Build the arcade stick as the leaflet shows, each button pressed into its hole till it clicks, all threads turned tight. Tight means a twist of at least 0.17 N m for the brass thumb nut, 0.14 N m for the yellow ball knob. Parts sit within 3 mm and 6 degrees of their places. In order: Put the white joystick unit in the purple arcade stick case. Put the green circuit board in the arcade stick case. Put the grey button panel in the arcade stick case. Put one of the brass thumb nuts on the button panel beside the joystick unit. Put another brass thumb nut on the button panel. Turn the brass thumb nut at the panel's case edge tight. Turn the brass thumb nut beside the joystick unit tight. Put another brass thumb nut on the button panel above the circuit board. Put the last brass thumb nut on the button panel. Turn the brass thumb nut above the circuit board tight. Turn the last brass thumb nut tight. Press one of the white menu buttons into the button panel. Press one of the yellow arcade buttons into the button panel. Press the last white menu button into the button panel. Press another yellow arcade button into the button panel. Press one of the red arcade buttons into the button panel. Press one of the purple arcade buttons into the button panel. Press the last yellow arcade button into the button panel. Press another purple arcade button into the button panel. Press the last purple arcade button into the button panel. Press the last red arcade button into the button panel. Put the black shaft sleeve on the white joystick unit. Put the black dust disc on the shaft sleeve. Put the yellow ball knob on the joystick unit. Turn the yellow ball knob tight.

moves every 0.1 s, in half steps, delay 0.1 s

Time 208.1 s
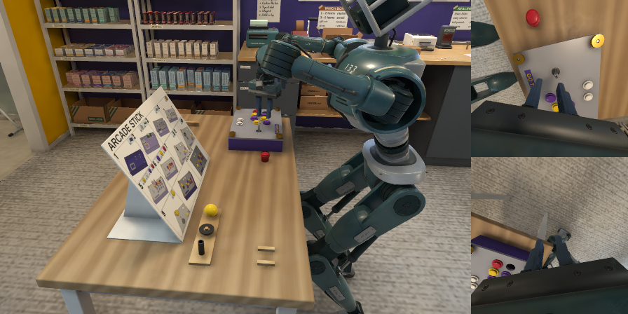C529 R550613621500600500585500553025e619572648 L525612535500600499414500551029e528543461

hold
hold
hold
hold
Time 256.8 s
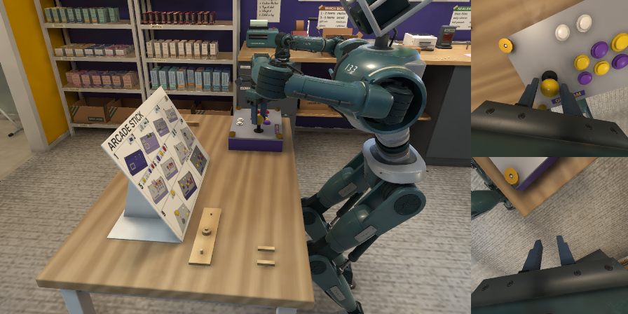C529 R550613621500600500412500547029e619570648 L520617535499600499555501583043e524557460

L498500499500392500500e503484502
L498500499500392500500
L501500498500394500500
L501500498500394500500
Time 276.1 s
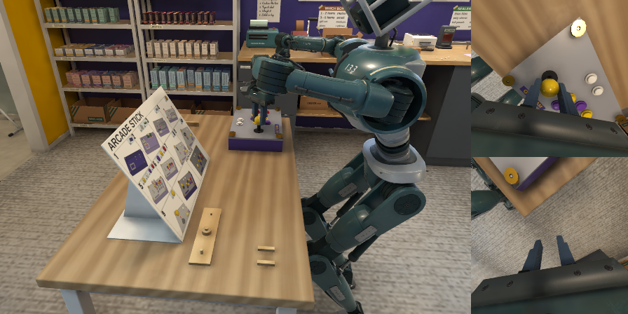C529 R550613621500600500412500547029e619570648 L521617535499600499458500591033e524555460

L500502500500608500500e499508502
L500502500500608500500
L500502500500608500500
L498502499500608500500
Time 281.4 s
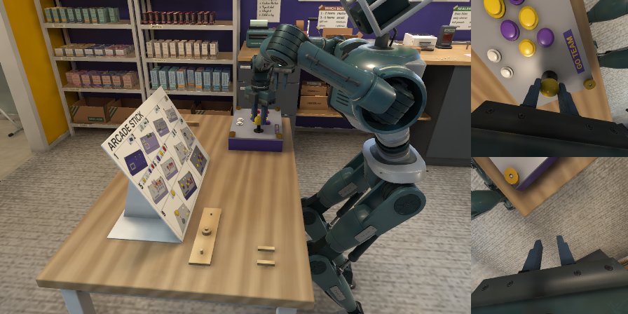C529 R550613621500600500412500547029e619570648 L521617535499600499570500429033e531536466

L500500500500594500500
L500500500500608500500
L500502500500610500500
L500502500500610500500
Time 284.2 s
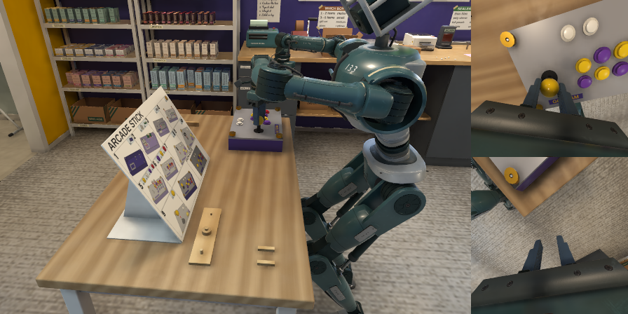C529 R550613621500600500412500547029e619570648 L521618535499600499554501584033e524558460

hold
hold
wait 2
L500482503
L500460500
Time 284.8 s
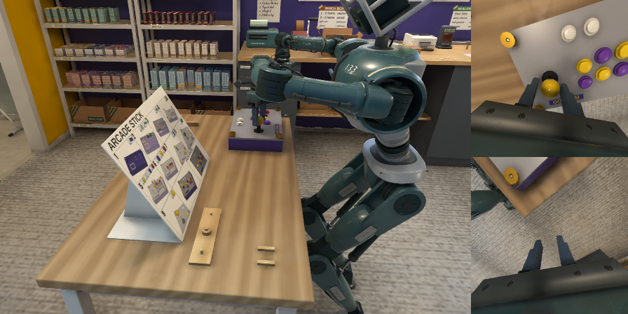C529 R550613621500600500412500547029e619570648 L520618535499600499554501584043e524558460

L499436494
L498422483
L497422459e510456462
L495434435499500502537
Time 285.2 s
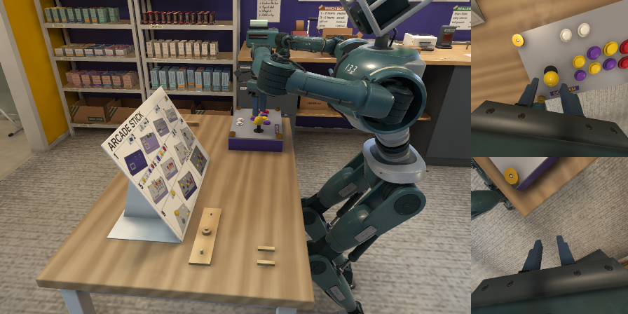C529 R550613621500600500412500547029e619570648 L520603533499600500555501584043e525550455

L493452415
L492468407
L492482407
L492490413
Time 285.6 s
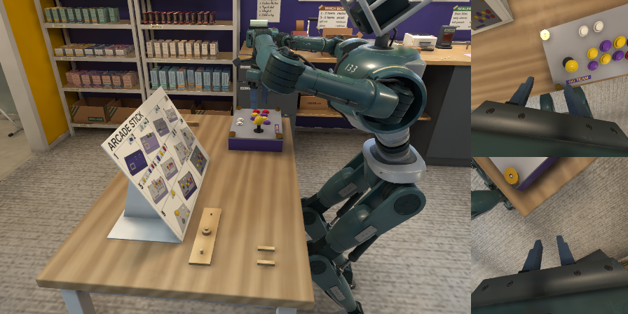C529 R550613621500600500412500547029e619570648 L519594514498600500554501584070e528548437

L493494431
L496498453
L497500475
L499502489
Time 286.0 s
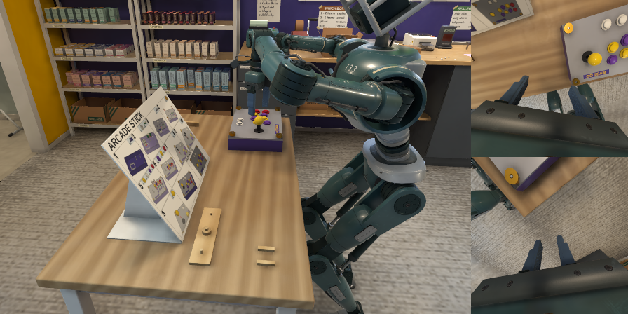C529 R550613621500600500412500547029e619570648 L518593501499600499554501584080e531549427

hold
hold
hold
hold
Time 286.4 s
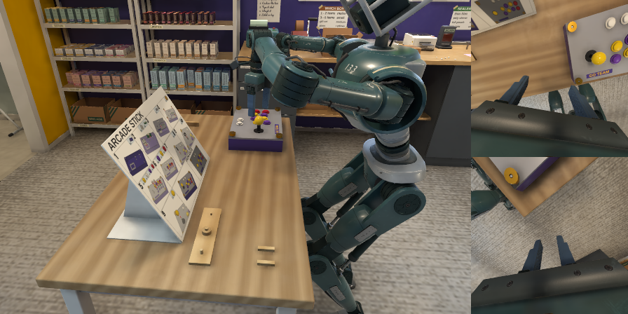C529 R550613621500600500412500547029e619570648 L517593500499600499554501584080e531549427

hold
hold
hold
hold
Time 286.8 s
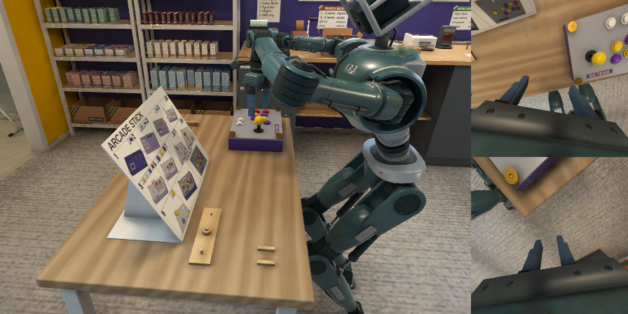C529 R550613621500600500412500547029e619570648 L517593500499600499554502584080e531549427

hold
hold
hold
hold
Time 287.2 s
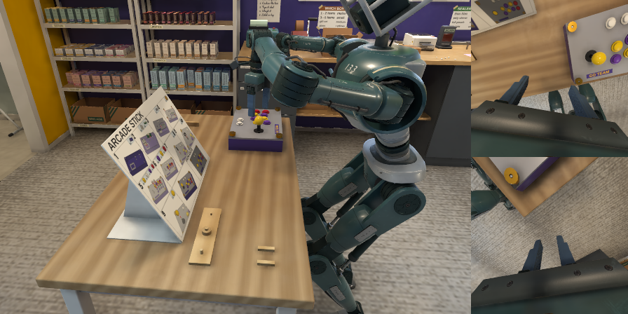C529 R550613621500600500412500547029e619570648 L517593500499600499554502584080e531549427

done
